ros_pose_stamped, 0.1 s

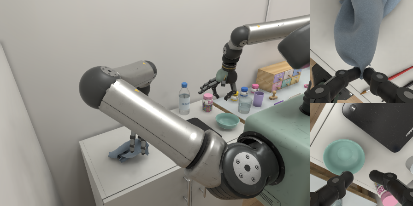R 529 -175 994, 14 0 -99, 75 66 11, 21, tips 0 -20 145, 23 102 129, 0 19 146, -23 102 129. L 526 246 924, 2 0 -100, 70 -72 2, 0, tips 0 10 145, 23 -78 145, 0 -7 147, -23 -78 145. Camera -175 542 1510, 78 -39 -49, -48 -88 -5
right_pose: {position: {x: 0.5286, y: -0.1749, z: 0.9944}, orientation: {x: 0.414, y: 0.908, z: 0.030, w: 0.061}}
right_gripper: {position: 0.0209}
right_thumb: {thumb_x: 0.0000, thumb_y: -0.0200, thumb_z: 0.1450}
right_index: {index_x: 0.0230, index_y: 0.1025, index_z: 0.1289}
right_middle: {middle_x: 0.0000, middle_y: 0.0185, middle_z: 0.1461}
right_ring: {ring_x: -0.0230, ring_y: 0.1024, ring_z: 0.1290}
left_pose: {position: {x: 0.5265, y: 0.2464, z: 0.9242}, orientation: {x: 0.927, y: 0.376, z: 0.009, w: 0.005}}
left_gripper: {position: 0.0001}
left_thumb: {thumb_x: 0.0000, thumb_y: 0.0104, thumb_z: 0.1451}
left_index: {index_x: 0.0230, index_y: -0.0779, index_z: 0.1450}
left_middle: {middle_x: 0.0000, middle_y: -0.0074, middle_z: 0.1470}
left_ring: {ring_x: -0.0230, ring_y: -0.0779, ring_z: 0.1447}

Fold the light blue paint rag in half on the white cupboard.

right_pose: {position: {x: 0.5286, y: -0.1749, z: 0.9942}, orientation: {x: 0.414, y: 0.908, z: 0.030, w: 0.061}}
right_gripper: {position: 0.0206}
right_thumb: {thumb_x: 0.0000, thumb_y: -0.0196, thumb_z: 0.1449}
right_index: {index_x: 0.0230, index_y: 0.1025, index_z: 0.1288}
right_middle: {middle_x: 0.0000, middle_y: 0.0179, middle_z: 0.1460}
right_ring: {ring_x: -0.0230, ring_y: 0.1025, ring_z: 0.1288}
left_pose: {position: {x: 0.5159, y: 0.2377, z: 0.9035}, orientation: {x: 0.926, y: 0.376, z: 0.005, w: 0.005}}
left_gripper: {position: 0.0000}
left_thumb: {thumb_x: 0.0000, thumb_y: 0.0010, thumb_z: 0.1411}
left_index: {index_x: 0.0230, index_y: -0.0781, index_z: 0.1453}
left_middle: {middle_x: 0.0000, middle_y: 0.0077, middle_z: 0.1401}
left_ring: {ring_x: -0.0230, ring_y: -0.0782, ring_z: 0.1448}
